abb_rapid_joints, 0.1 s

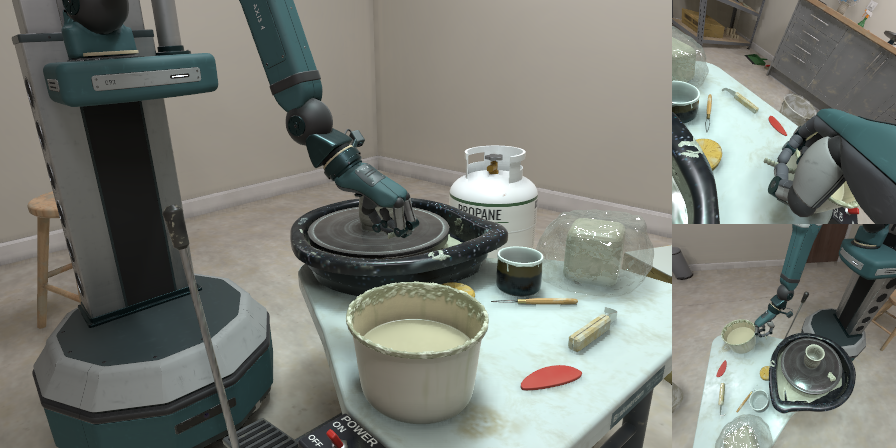R joints -22 66 96 -24 20, 614 255 81, 3 23 -97, 99 12 6, 0, tips 17 36 106, 20 51 108, 6 44 65. Torso joints 480. Camera 1176 -269 389, -76 55 -34, 60 80 -6
MoveAbsJ [-22.3,65.6,96.0,-23.9,19.7], vmax, fine, tool0;
g_MoveTo 0.0;
Set_thumb [17.3,35.5,106.4];
Set_index [19.8,50.9,108.1];
Set_middle [6.3,44.4,64.8];
Set_torso [480.0];

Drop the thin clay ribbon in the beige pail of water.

MoveAbsJ [-18.4,67.6,89.4,-19.5,13.1], vmax, fine, tool0;
Set_thumb [18.5,38.6,104.9];
Set_index [20.2,47.2,105.8];
Set_middle [6.3,44.5,64.8];
